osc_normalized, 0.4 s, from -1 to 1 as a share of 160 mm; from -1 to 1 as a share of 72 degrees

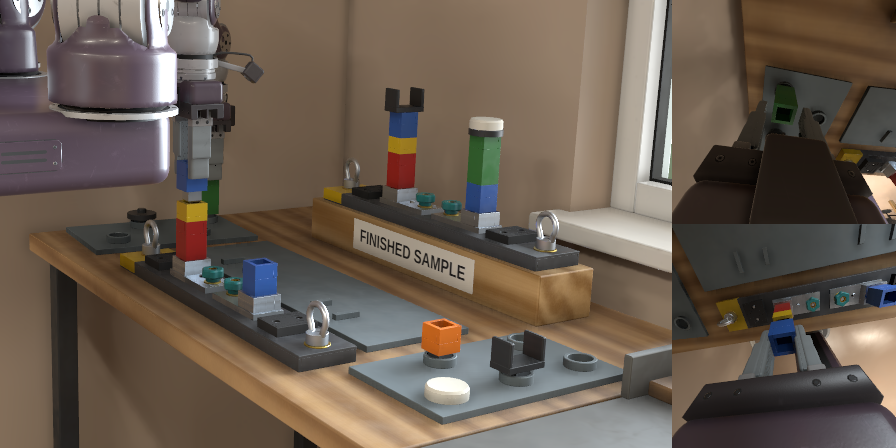R 305 115 176, 0 0 -100, -2 -100 0, 32. L 513 461 101, 0 0 -100, -9 -100 0, 48. Base. Camera -398 -1258 448, 56 80 -22, 83 -56 4

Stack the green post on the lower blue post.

[-0.001, -0.003, -0.068, 0.000, 0.000, 0.000, 1.00, 0.001, -0.001, -0.076, -0.003, 0.004, -0.001, 0.84, 0.000, 0.000, 0.000]
